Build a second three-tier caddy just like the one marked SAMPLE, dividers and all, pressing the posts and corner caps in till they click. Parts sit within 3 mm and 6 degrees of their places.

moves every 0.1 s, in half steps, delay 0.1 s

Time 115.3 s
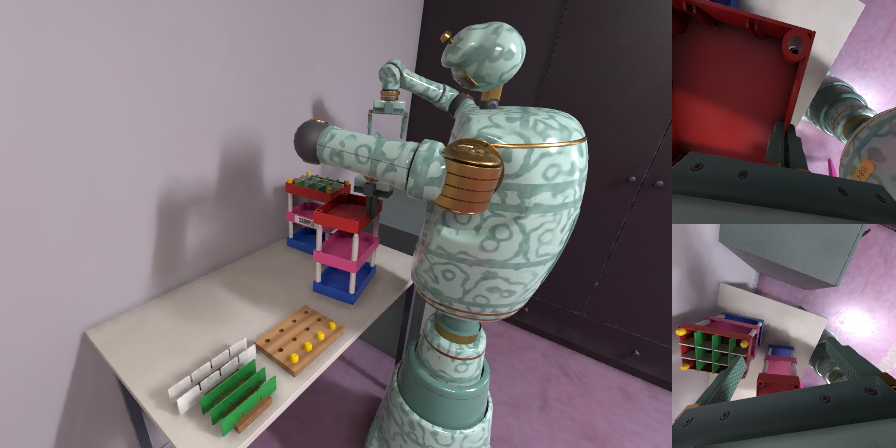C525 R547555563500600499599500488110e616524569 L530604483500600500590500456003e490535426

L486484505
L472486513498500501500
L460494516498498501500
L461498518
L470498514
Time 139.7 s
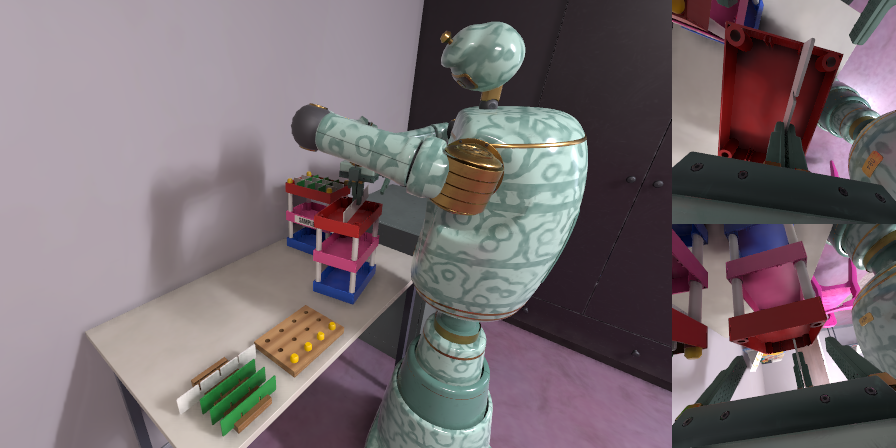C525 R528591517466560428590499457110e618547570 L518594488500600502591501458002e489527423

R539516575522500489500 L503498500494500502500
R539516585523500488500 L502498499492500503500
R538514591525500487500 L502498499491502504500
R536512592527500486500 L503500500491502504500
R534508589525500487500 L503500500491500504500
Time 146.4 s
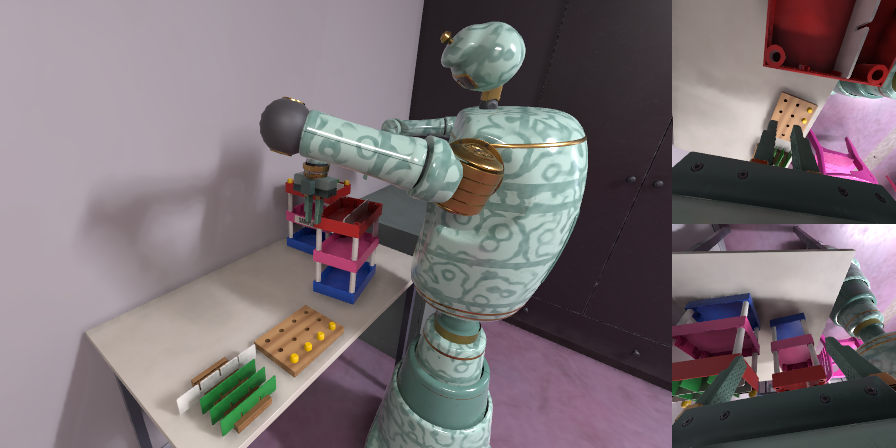C525 R545597559478586454590500457110e628542569 L484597454497600493587499451020e480522391

L448538417502504499500
L448540417502504499500
L447542420503504500500
L447544420503504500500
L447544420502506499500
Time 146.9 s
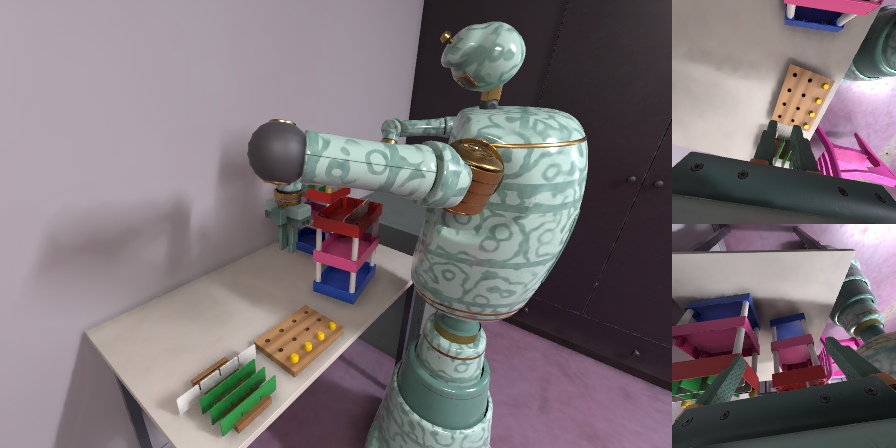C525 R545597559478586454590500457110e628542569 L470608432498600496585500447020e480528368

L450546420
L453548420500504500500
L453552420502504499500
L453556420503506500500
L453562423503506500500
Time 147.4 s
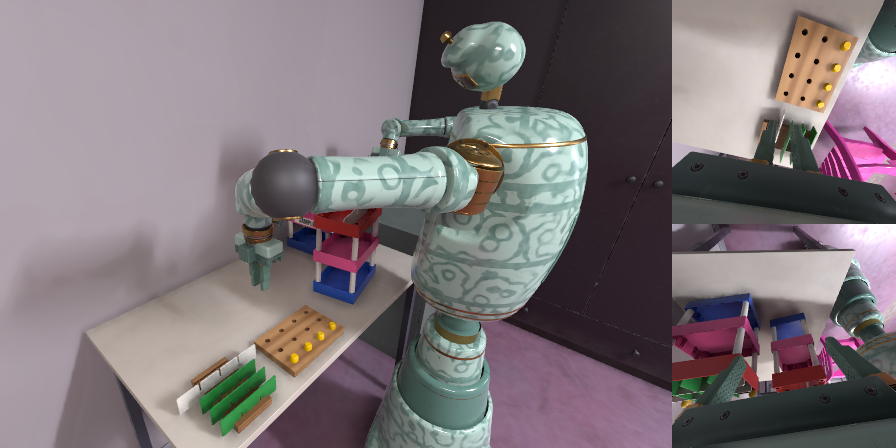C525 R545597559478586454590500457110e628542569 L456622410499600498582499443020e485535352

L453566428502504499500
L454570432502504499500
L456572435
L461572439503504500500
L467568447
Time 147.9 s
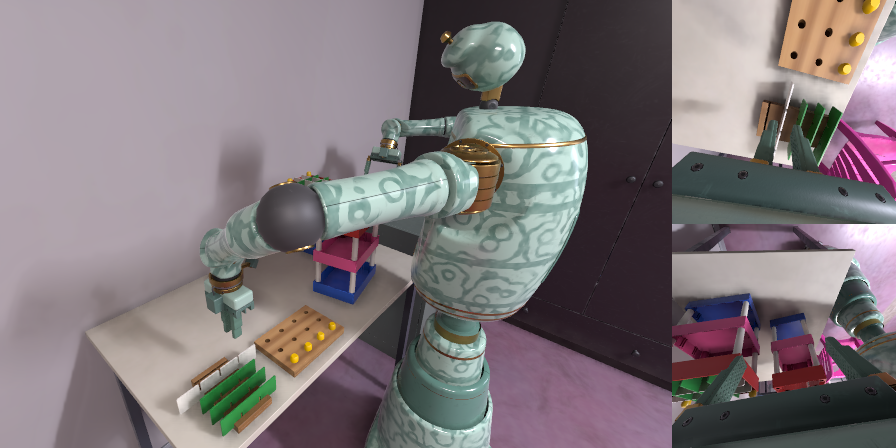C525 R545597559478586454590500457110e628542569 L444641391500600499580499440020e487545347

L475556459
L483542473
L491526487500502500500
hold
L500500500
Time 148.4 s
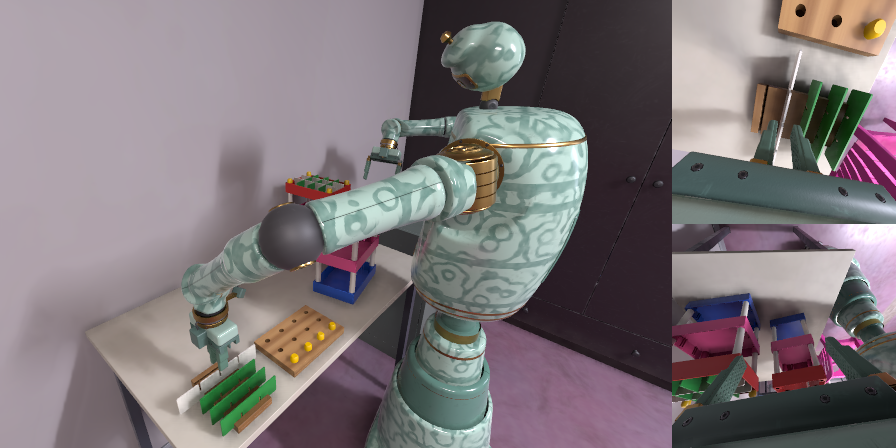C525 R545597559478586455590500457110e628542569 L439653382501600500579499438020e487553350

hold
hold
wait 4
L500520500
L498542501498498501500
L497546500
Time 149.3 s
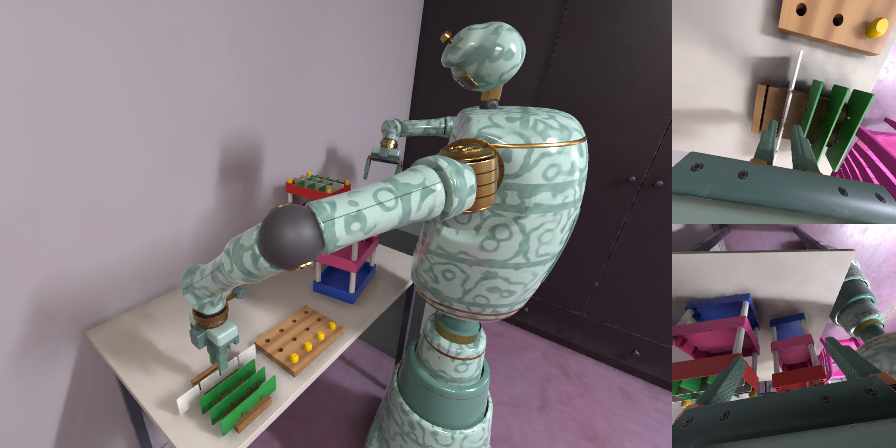C525 R545597559478586454590500457110e628542569 L439654382501600500579500438020e487554351

L499534498
L502518499501500502500
L502506499
hold
L500498500500500500480
